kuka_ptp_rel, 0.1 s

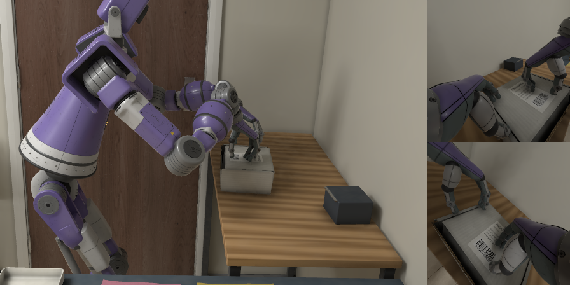R joints 65 20 -51 107 29 -96 48, 489 -22 98, -14 1 -99, 98 15 -14, 37, tips 15 19 124, 21 70 125, 3 72 124, -13 75 122. L joints 52 33 -25 93 71 -65 1, 534 109 100, -13 -46 -88, -87 48 -12, 60, tips 15 -9 124, 21 -84 125, 4 -84 125, -12 -85 122. Torso joints 476. Base. Camera 111 -1710 748, 16 93 -33, 99 -15 6

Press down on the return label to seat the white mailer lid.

R: PTP_REL {A1 0.58, A2 -0.30, A3 0.25, A4 -1.67, A5 0.26, A6 0.77, A7 -0.87}
R: GRIP(45.5)
L: GRIP(59.9)
